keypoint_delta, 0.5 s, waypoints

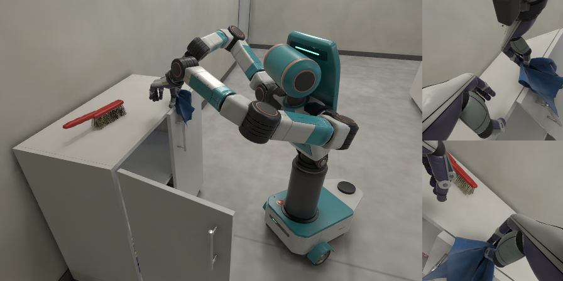R -164 488 1172, -4 100 2, -95 -4 30, 0, tips 17 37 123, 21 53 121, 4 50 120, -12 52 118, -26 54 107. L -185 466 1016, -16 98 14, 73 21 -65, 50, tips 15 -15 122, 21 -80 123, 4 -80 123, -13 -80 120, -28 -82 106. Camera 1350, 0 54 84, 100 0 0

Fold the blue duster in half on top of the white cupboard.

R434520521528496490528501489t501503499i500499499m500500500r500501500l500500500 L501500499503501498496499503t500500501i500500501m500500500r500501500l500500500
